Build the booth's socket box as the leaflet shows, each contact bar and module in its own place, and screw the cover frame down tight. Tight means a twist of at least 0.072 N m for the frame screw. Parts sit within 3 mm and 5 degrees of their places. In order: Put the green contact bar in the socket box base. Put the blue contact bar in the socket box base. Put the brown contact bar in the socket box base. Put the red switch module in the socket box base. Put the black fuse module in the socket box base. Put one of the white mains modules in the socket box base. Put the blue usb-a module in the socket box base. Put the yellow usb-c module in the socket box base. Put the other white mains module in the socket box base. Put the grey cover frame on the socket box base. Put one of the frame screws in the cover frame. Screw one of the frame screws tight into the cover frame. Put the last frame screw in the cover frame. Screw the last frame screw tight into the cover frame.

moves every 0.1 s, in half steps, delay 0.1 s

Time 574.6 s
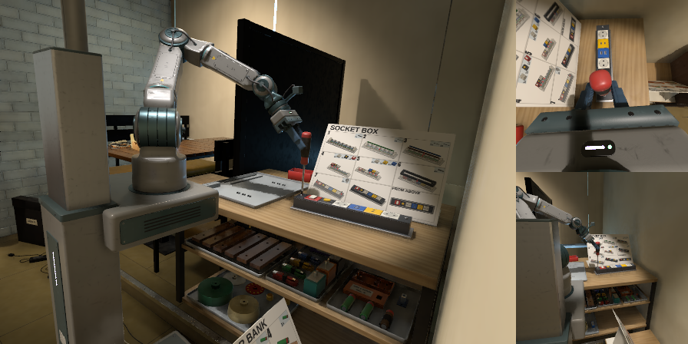C513 R539532478558575467449501414033e426456520

R500504497501504502500
R500506497501504502500
R502506499500504503500
R502504499500504503500
R502504499500504503500
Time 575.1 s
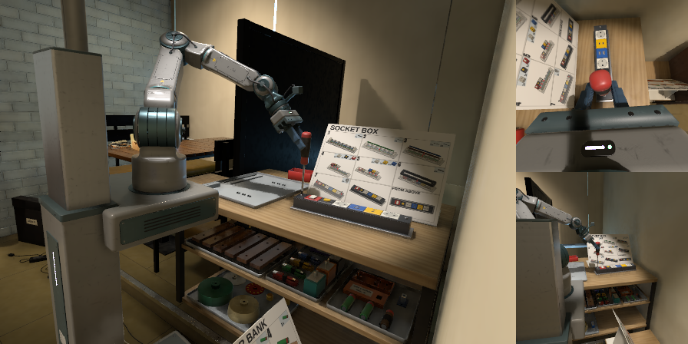C513 R539532478557575466447501415033e427458521

R497506500500504500500
R497506500500504500500
R502504499500504503500
R502504499500504503500
R502506499500504503500
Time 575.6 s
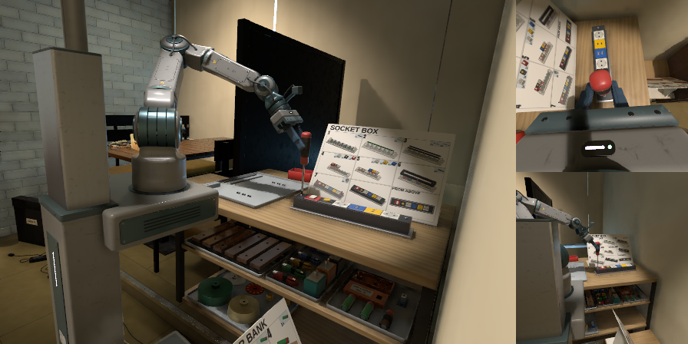C513 R539532478556575464444501417033e427460523

R497506500500504500500
R499504498
R502504499500504503500
hold
R502506499500504503500
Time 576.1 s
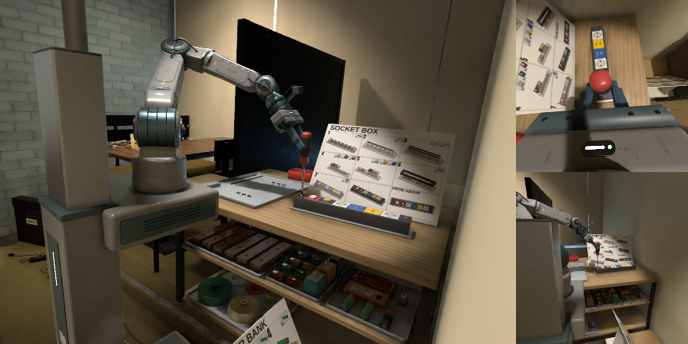C513 R539532478554575462442501418033e427462524

R497506500500506500500
R497506500500508500500
R501500502500500500500
hold
R502500499
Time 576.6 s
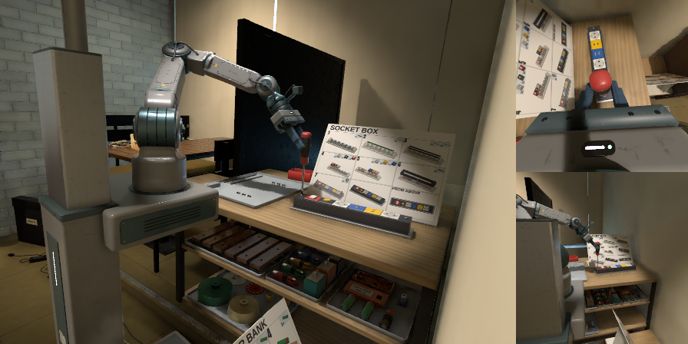C513 R539532478553575460439501420033e427464526

hold
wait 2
R500502500
R500504500
hold
hold
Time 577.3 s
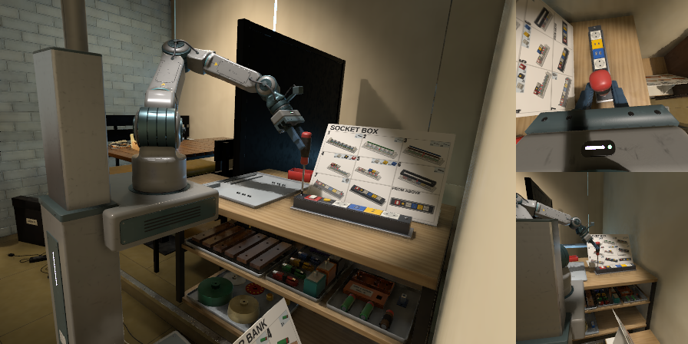C513 R539532478554575461440501420033e427463525

hold
R502506499
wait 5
R502504499
hold
hold
hold
hold
R500506500500502500500
hold
hold
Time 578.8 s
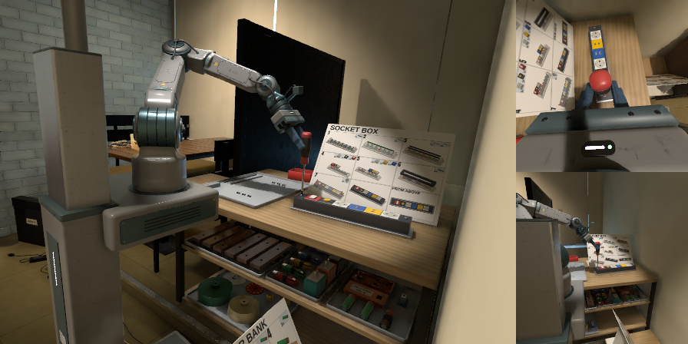C513 R539532478553575461440501420033e427463526

hold
R502504499
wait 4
R500506500500502500500
hold
hold
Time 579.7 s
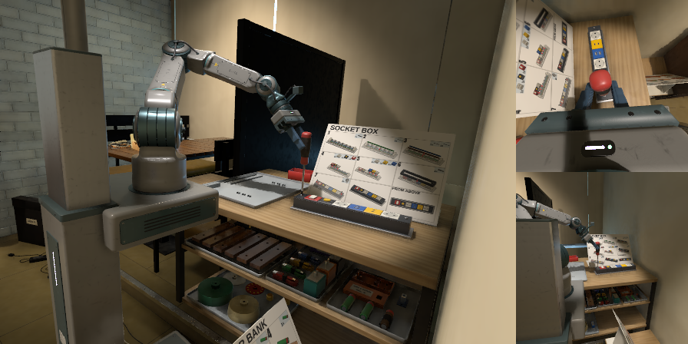C513 R539532478553575461440501420033e427464526

hold
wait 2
R503504498501502502500
hold
R502506499
hold
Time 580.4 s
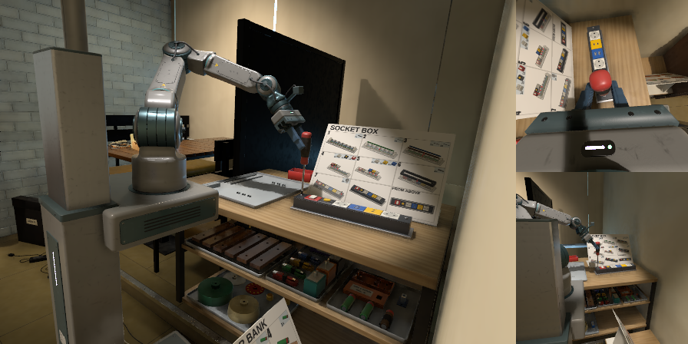C513 R539532478552575460439501421033e428464526

hold
hold
hold
hold
R500506500500502500500
hold
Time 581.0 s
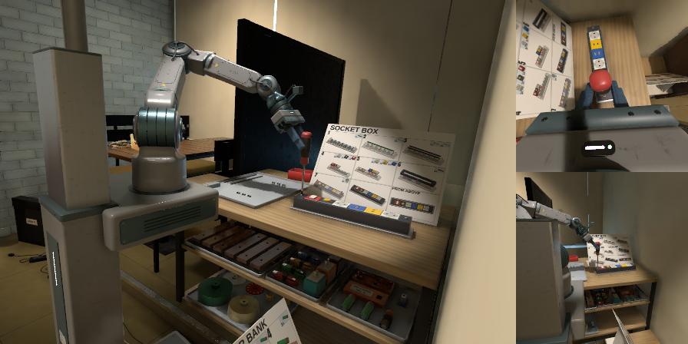C513 R539532478553575460439501421033e427464526

hold
hold
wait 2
R503504498501502502500
hold
R502506499
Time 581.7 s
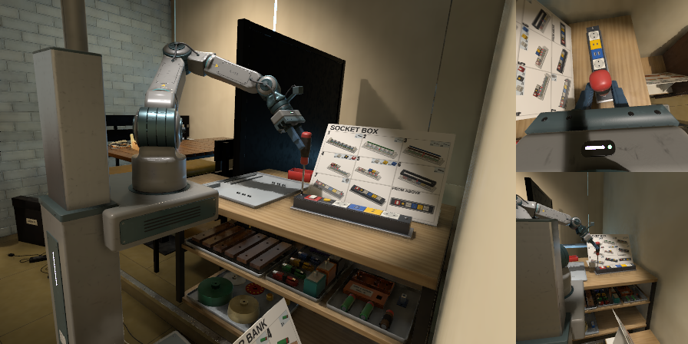C513 R539532478552575460438501422033e427465527

hold
hold
hold
hold
R500506500500504500500
R500506500500508500500
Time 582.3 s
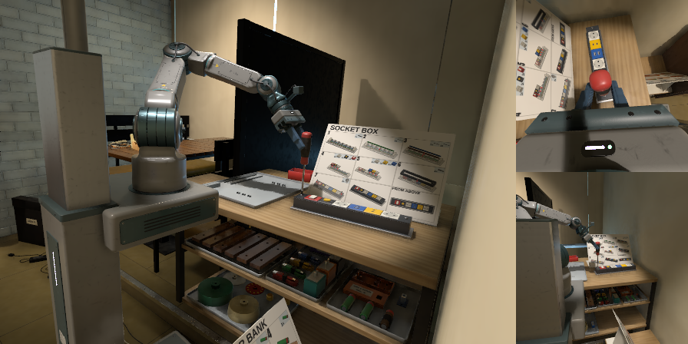C513 R539532478552575460438501422033e428465527

hold
hold
hold
R502506499501504502500
R502508499501506502500
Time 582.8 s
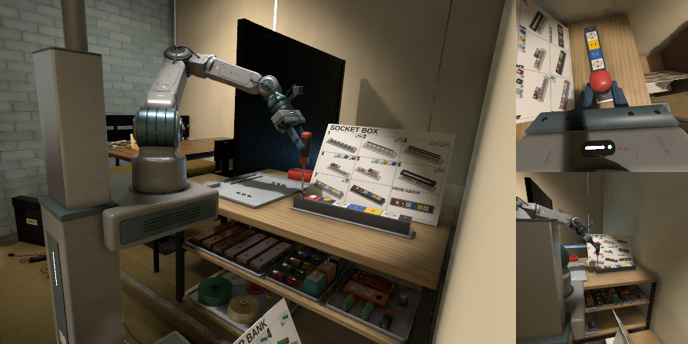C513 R539532478551575458435501424033e428467528

R500508500500508500500
hold
hold
hold
hold
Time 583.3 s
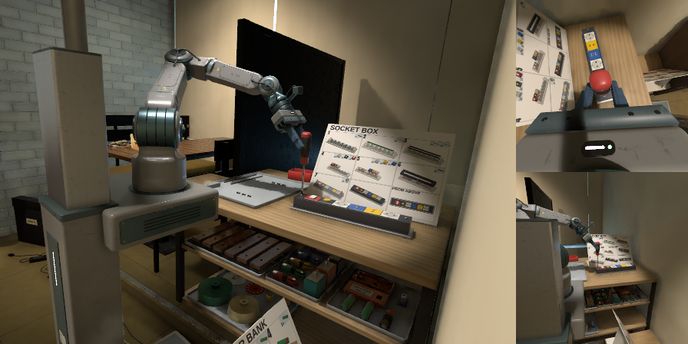C513 R539532478550575456432501426033e428470530

R502506499501504502500
R502506499501508502500
R502508499
hold
hold
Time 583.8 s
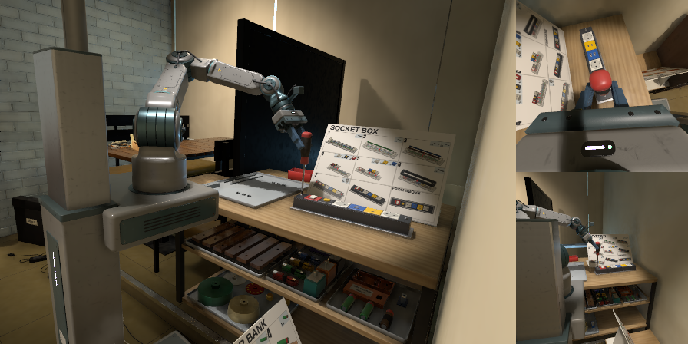C513 R539532478548575454430501428033e429471531

hold
hold
R502508499501506502500
R502506499501508502500
R502506499501508502500
R502508499
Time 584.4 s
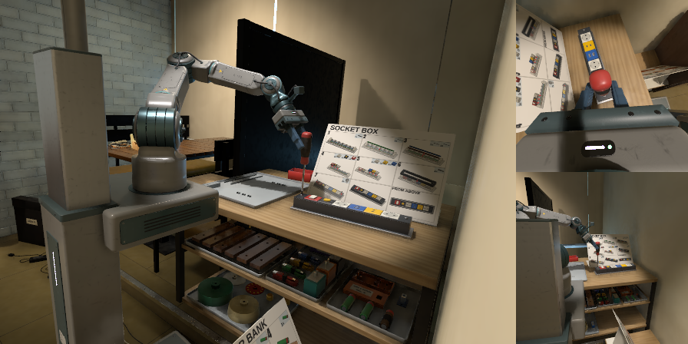C513 R539532478546575453428501431033e430472532

hold
hold
R500508500500502500500
R499508498502506499500
R499506498502508499500
hold
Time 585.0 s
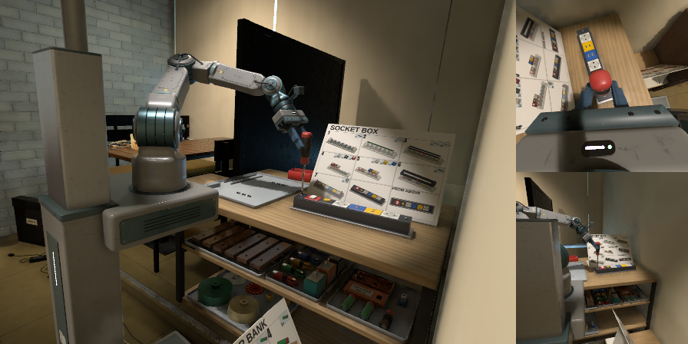C513 R539532478545575452427501432033e430473533

hold
hold
R502508499501504502500
R502508499501506502500
R500508500500508500500
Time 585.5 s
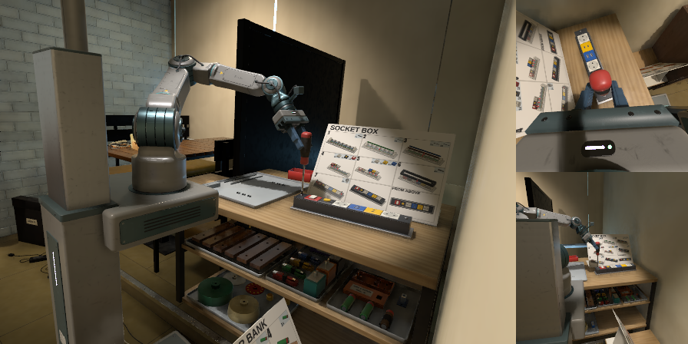C513 R539532478544575451424501434033e430475533

R500508500500506500500
hold
hold
hold
hold
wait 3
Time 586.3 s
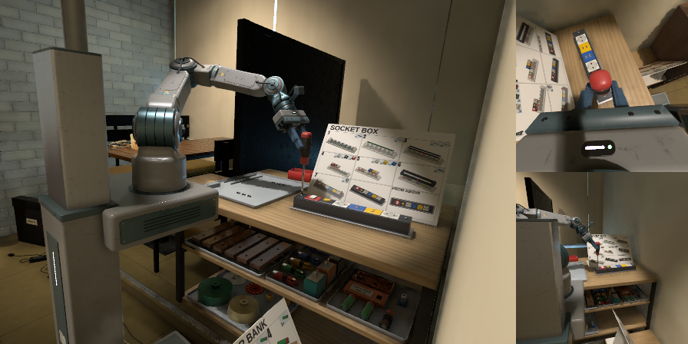C513 R539532478543575449423501437033e431476534

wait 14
R502506499501504502500
R502506499501508502500
R502508499501510502500
hold
hold
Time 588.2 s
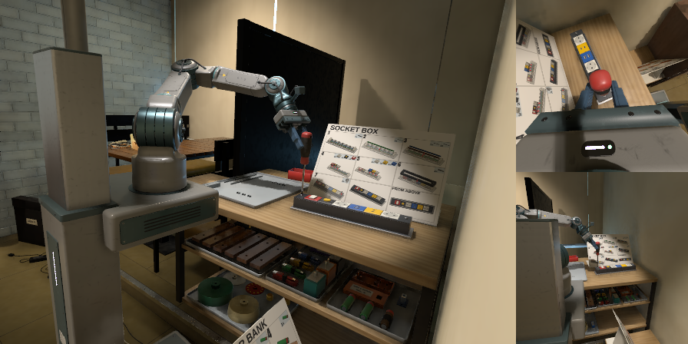C513 R539532478540575448420501440033e432478535

hold
R499508498502504499500
R500508500500508500500
R502506499501510502500
hold
hold
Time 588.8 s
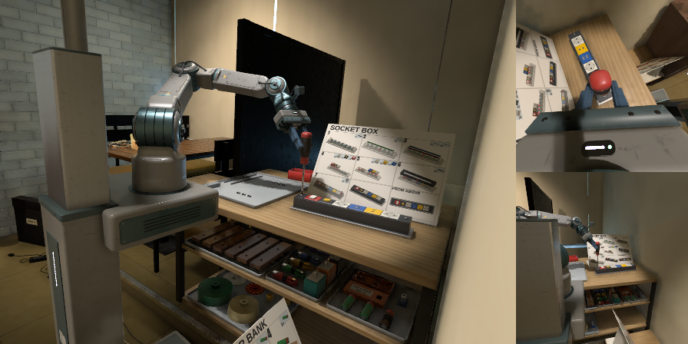C513 R539532478538575446418501443033e433480536

hold
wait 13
R500500500500500500500
hold
R500496500
R500492500
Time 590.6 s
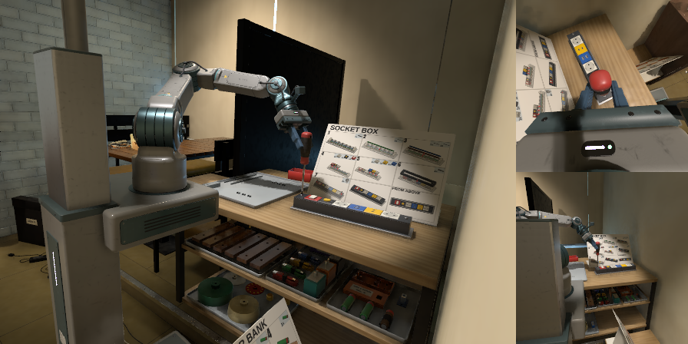C513 R539532478538575446418501443033e433480536

R500486500
R500480500
R498482501
R502484499
R511488492
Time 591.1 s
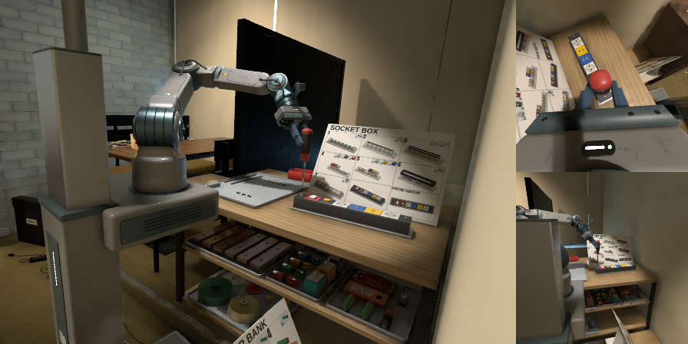C513 R539529478538575446418501443033e433478535

R525494484500496500500
R541498475500492500500
R552496466500490500500
R563498458500490500500
R571500455500488500500
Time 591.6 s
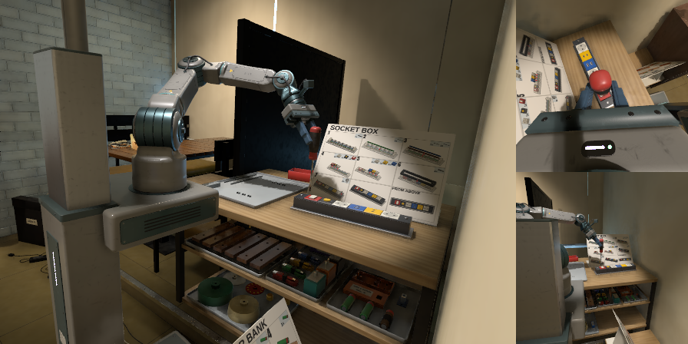C513 R546527473540575448420501440033e440474533

R575502454500486500500
R574498452502486499500e573468464
R574498452502486499500
R574496455500486500500
R571496457499486498500
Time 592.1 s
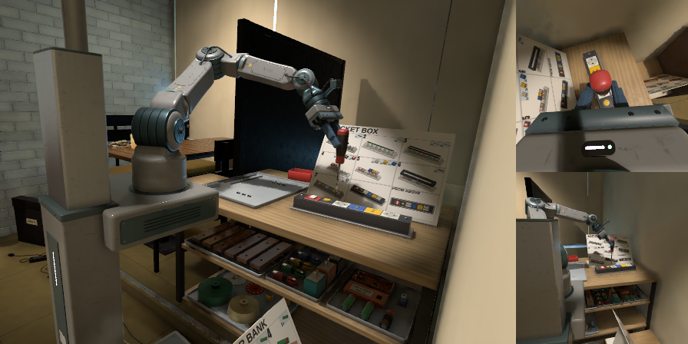C513 R564527461545576453427501432033e459466524

R571498457499486498500
R573498454502486499500
R574498452502486499500
R574498455500486500500
R571498457500486500500
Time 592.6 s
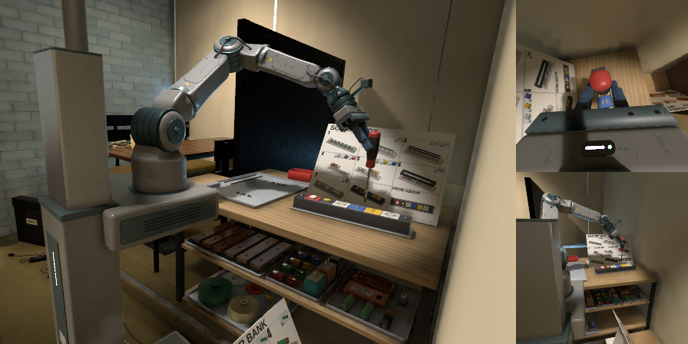C513 R581526451550576458434501424033e476460511

R571496457500486500500e562498446
R568498454502488499500
R561502462500488500500
R552508469500490500500
R533514481
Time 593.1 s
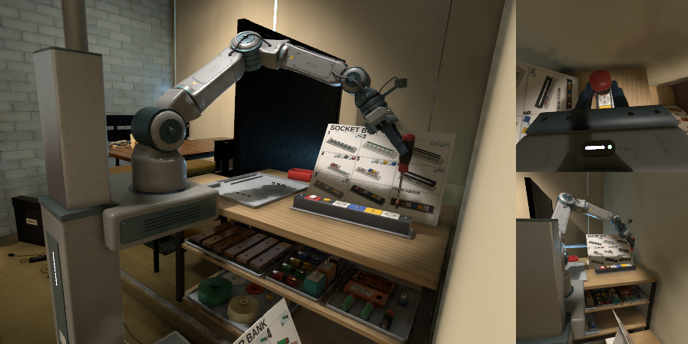C513 R598526440554576463443501418033e491460497

R516520491
R503516498
hold
hold
hold
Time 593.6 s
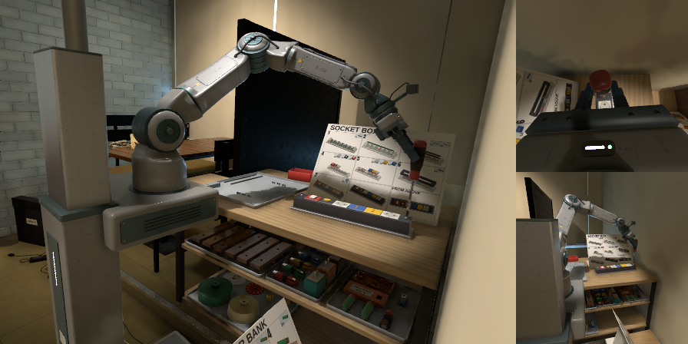C513 R605530436555576465446501416033e496461493

hold
R500500503
hold
R502502503
hold
hold
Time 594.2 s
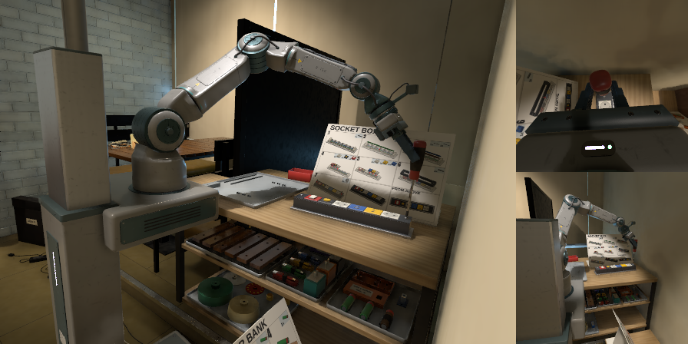C513 R605530437555576465446501416033e496462494

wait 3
R500500503
hold
R498502501
hold
R498502501
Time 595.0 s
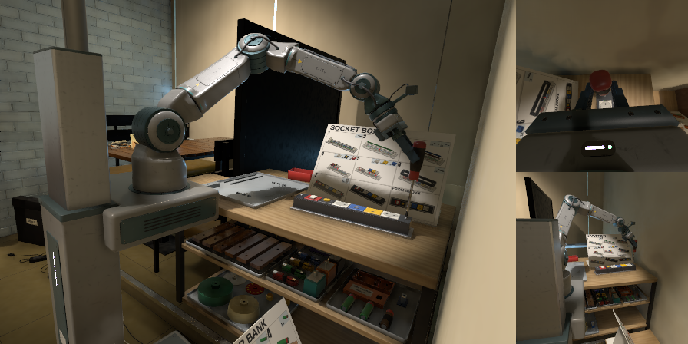C513 R605530437555576465446501416033e496462494

R498502501
R500504500
hold
R500502500
R498502501
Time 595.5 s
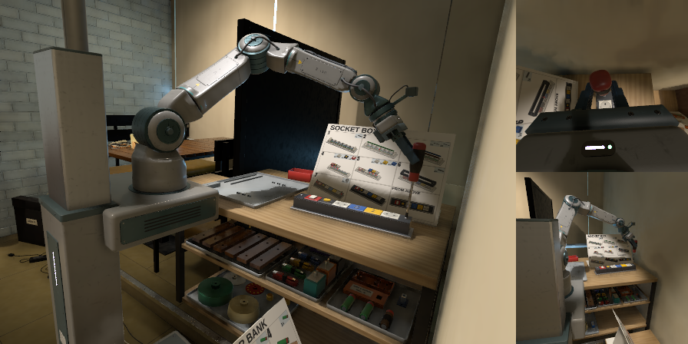C513 R605531437555576465446501416033e496462494

hold
R500502500
R500504500
hold
R500500500500500500500
R498500501
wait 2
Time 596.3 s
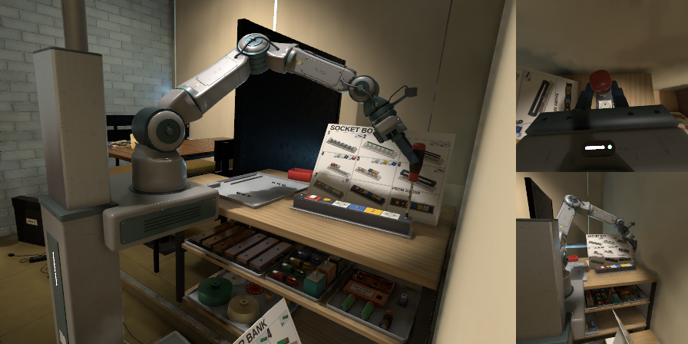C513 R605531437556575465446501416033e496462494

R500500500
hold
hold
R498502501
R498504501
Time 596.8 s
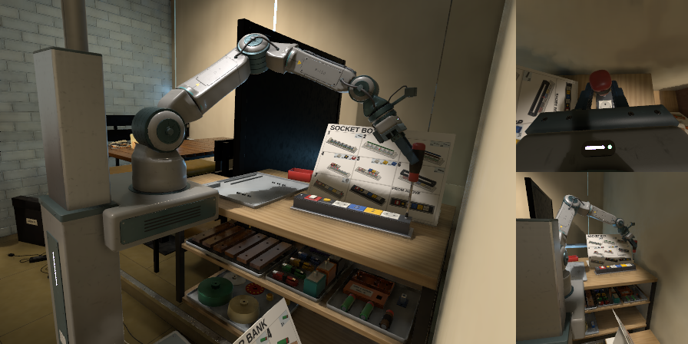C513 R605531437556575465446501416033e496462494

R500506500501498502500
hold
R500508500
hold
R500508500501504502500
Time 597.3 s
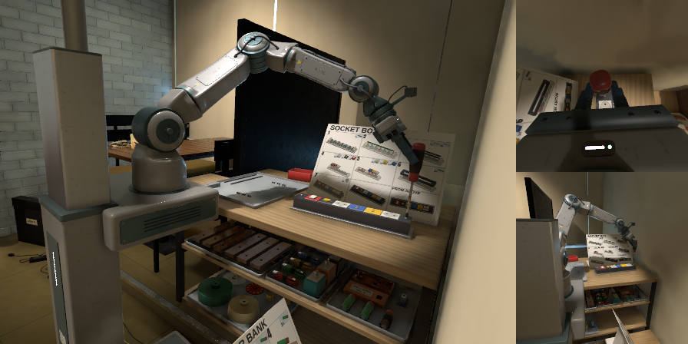C513 R604531437556575466447501415033e496462494

R500510500501506502500
R500508500501510502500
R500508500501510502500
R501508502500510503500
R501508502500510503500
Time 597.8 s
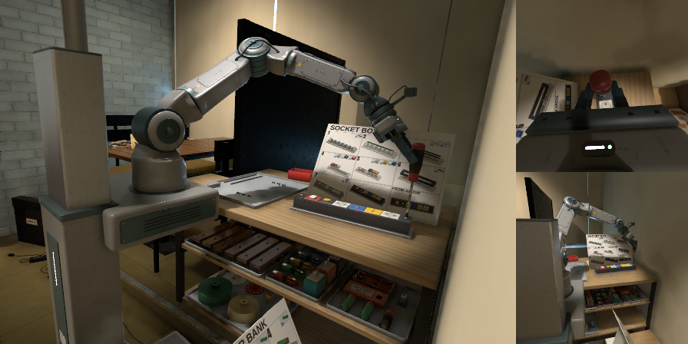C513 R604531437554575462442501419033e496464496

R500508500501510502500
R500508500501510502500
R500508500501510502500
R500508503498510501500
R500508500501510502500
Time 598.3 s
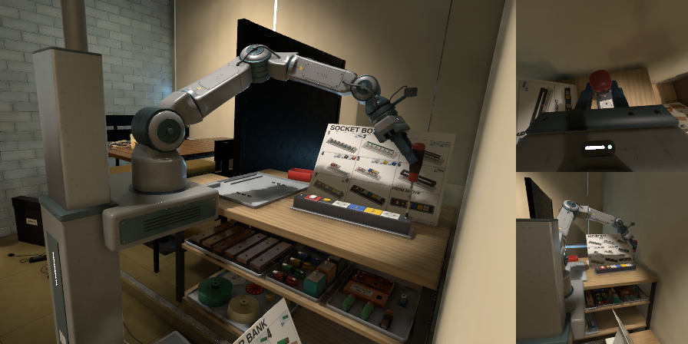C513 R604531437550575458435501424033e498469500

R500508500501510502500
R500508500501510502500
R497508500500510500500
R499508498501510502500
R499508498501510502500
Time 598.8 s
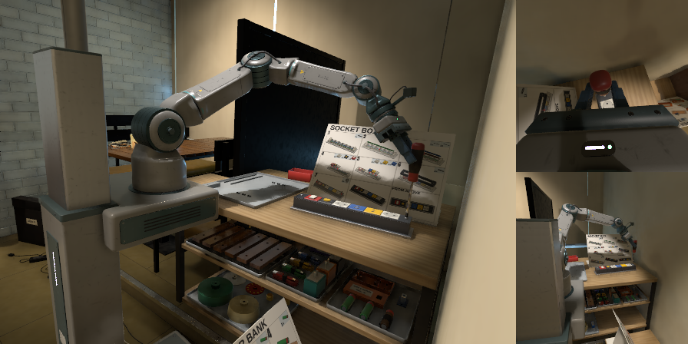C513 R604531437547575454429501430033e499473502

R501508502500510503500
R501508502500510503500
R501508502500510503500
R500508497501510502500
R500508497501510502500
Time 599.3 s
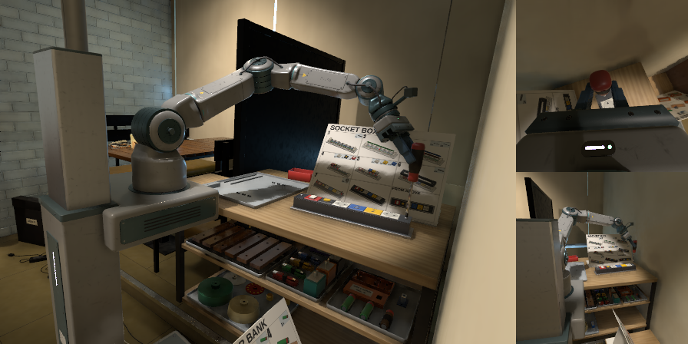C513 R604531437542575450423501436033e500477504

R500508497501510502500
R500508497501512502500
R497508500500512500500
R498508501498510501500
R498508501498508501500
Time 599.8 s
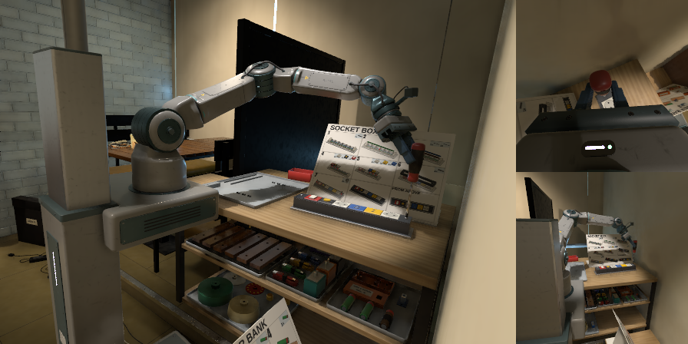C513 R604532437538576447418502443033e502481504

R500506500500510503500
R499508498501510502500
R499508498501510502500
R500508497501510502500
R502508499500512503500
